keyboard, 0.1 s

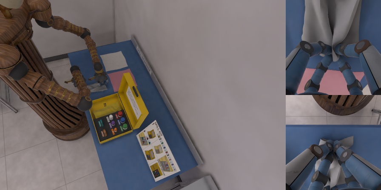R -451 1515 913, -1 100 -1, 36 1 93, 5, tips 0 -10 183, 9 2 183, 2 14 181, -10 0 184. L -250 1538 994, 5 100 3, -96 4 27, 12, tips 0 17 176, 16 0 175, 0 -14 175, -15 0 175. Base. Camera 2392, 10 86 49, 99 -11 0

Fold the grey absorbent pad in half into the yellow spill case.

R> d2 r1 x5 L> d1 r4 x1 middle 0 1 0
